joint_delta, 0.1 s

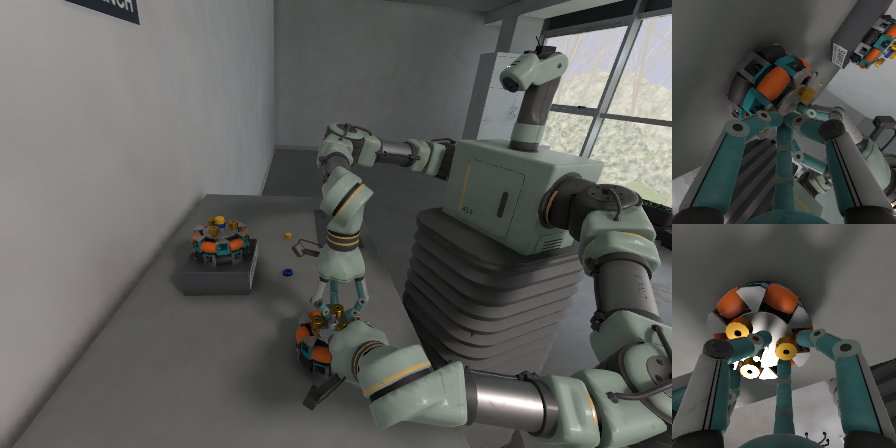R joints 100 2 -103 78 -107 97 29, 513 53 88, 0 -1 -100, -96 -27 0, 33, tips 0 -25 147, 21 13 147, -21 13 147. L joints 68 42 -67 76 -77 88 -43, 541 134 90, -13 -84 -52, 81 -39 43, 4, tips 0 10 147, 9 -5 146, -8 -5 147. Torso joints 339. Base. Camera 756 522 513, -40 -82 -41, -91 41 7

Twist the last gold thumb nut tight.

R500500500499500500500491t500504500i496497500m504497500 L497499499498500499498507t500500500i511494504m500500500 B500500500
